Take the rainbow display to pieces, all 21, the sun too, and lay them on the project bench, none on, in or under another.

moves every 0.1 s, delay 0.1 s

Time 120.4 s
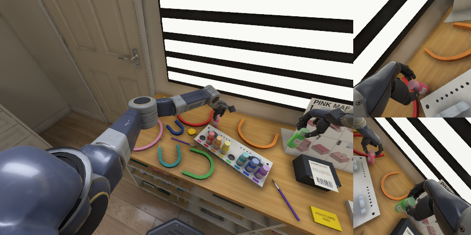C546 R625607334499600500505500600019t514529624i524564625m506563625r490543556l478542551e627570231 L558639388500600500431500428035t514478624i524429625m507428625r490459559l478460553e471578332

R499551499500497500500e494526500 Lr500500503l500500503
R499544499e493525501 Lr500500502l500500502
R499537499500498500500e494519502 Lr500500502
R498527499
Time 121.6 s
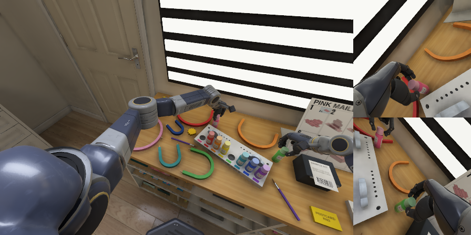C546 R625639334499600500499500600027t514525624i524568625m506567625r490543556l478542551e623586231 L558639388500600500431500428036t515479624i524428625m507428625r490460566l479460559e471578332

Rr500498506l501498506
R498498499m501501500r500499503l500499503 L498499499
Rl500500503 L498499499
R498498499r500500502l500500502
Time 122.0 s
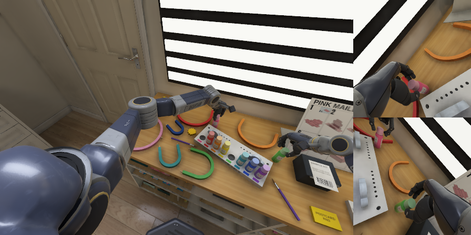C546 R625639334499600500499500600036t515521624i524572625m506572625r490541562l478539556e623586230 L558639388500600500431500428036t515479624i524428625m507428625r490460566l479460559e471578332

L498499499
Rt500501500r500500502
Rr500500502l501500501
R499495500t500497500i500503500m500503500r500500502 L499495499t500503500i500497500m500497500
R499487500r500500502 L499488499
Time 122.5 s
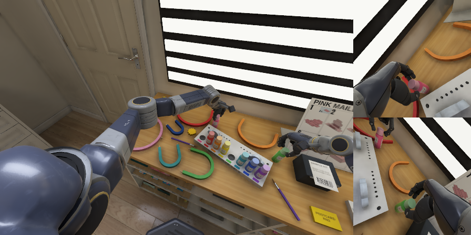C546 R625639334499600500499500600036t515521624i524572625m507572625r490540564l478539558e623586230 L557639388500600500431500428036t515479624i524428625m507428625r490460566l479460559e470578332

R498478500t500496500i500503500m500504500l500500501 L499479499500501500500t500503500i500497500m500496500
R498471499500502500500 L498473499500502500500
R491467498500504500500e505483500 L495471492500504500500i500499500
R476468495500505499500e506480498 L490471480500506500500
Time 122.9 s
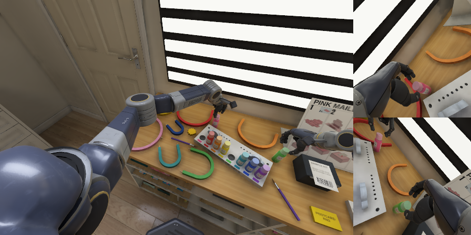C546 R625631334499600500500500600043t515517624i524576625m507576625r490540566l479539560e624583230 L558632388500600500430500429043t515482624i524424625m507424625r490460566l479460559e469575333

R462475493500507499500 L485476467500509500500
R453484492500509500500 L480485460500510500500e466497503
R449491492500509500500 L479492456500511500500e467499501
R448495492500508500500 L479497455499511500500e469501499
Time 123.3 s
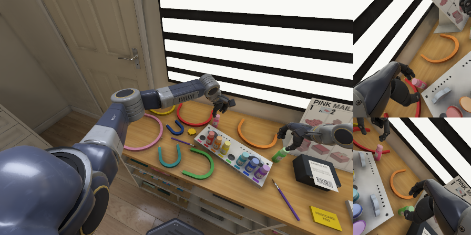C546 R611620332500600500511500599044t515517624i524576625m507577625r490540566l479539560e626577229 L552622376500600501422501438043t515482624i524424625m507423625r490460566l479460559e457572335

R448498492500509500500 L480503457499511501500
R449500491500510500500 L482511461499510501500
R451506492500509500500 L487517471499508500500
R457515493500507500500e491509525 L494519486499506500500
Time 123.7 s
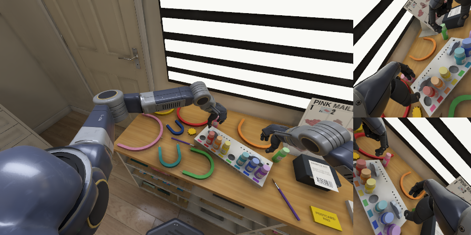C546 R589619328501600500524499597044t515517624i524576625m507577625r490540566l479539560e625577236 L544623358499600501413500451043t515482624i524424625m507423625r490460566l479460559e444574333

R470521495500506500500e492509519 L499514496
R487522497500505501500e493512509 L500507499
R497516498
R500507499
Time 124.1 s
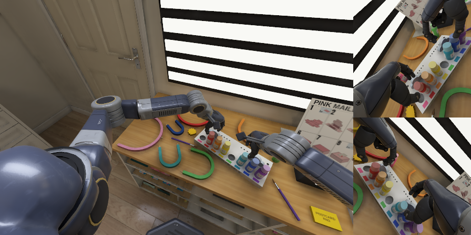C546 R576627325500600500534499594044t515517624i524576625m507577625r490540566l479539560e622581243 L543629354500600500410500456043t515482624i524424625m507423625r490460566l479460559e442578332

hold
hold
hold
hold
hold
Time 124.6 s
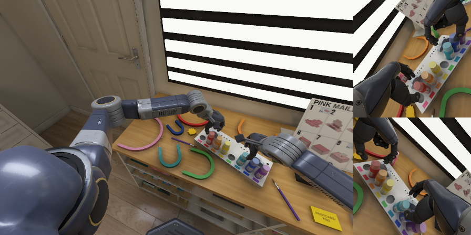C546 R576629325500600500534500594044t515517624i524576625m507577625r490540566l479539560e622583242 L543629354499600500410500456043t515482624i524424625m507423625r490460566l479460559e442578332

R500500499 L501500500
hold
hold
hold
R500507499 L499507499
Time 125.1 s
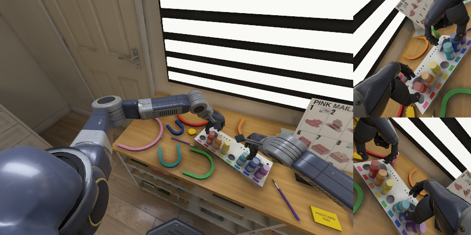C546 R576629325500600500534500594044t515517624i524576625m507577625r490540566l479539560e622583242 L544629355499600500410500456043t515482624i524424625m507423625r490460566l479460559e442578332

R500514499499500499500t500504500i500496500m500496500 L499515499500501499500t500496500i500504500m500504500
R499517499t500512500i500488500m500488500 L499518499t500489500i500512500m500512500
R499516500i500488500 L499516499t500489500i500512500m500512500e500506498
R499510499t500510500i500495500 L499510499t500491500i500505500m500507500
